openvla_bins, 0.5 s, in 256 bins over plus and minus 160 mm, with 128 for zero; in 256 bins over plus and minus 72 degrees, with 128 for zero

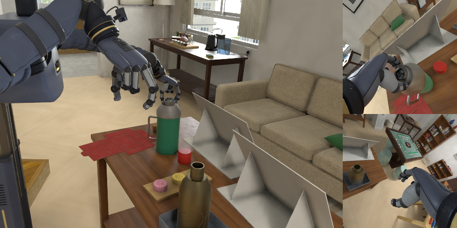R -86 -34 674, -5 93 38, 90 21 -39, 65, tips 15 7 124, 24 86 126, 6 86 126, -10 40 66, -22 39 60. L -9 -64 1432, -5 92 38, -89 14 -44, 48, tips 15 -14 124, 24 -78 125, 6 -78 125, -10 -41 65, -21 -39 58. Camera 749, 5 -92 -38

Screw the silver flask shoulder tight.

128 128 128 128 128 128 171 128 128 128 128 128 128 128 128 128 128 128 128 128 128 128 128 130 129 124 205 160 86 129 116 123 127 136 126 128 136 125 128 128 125 128 127 126
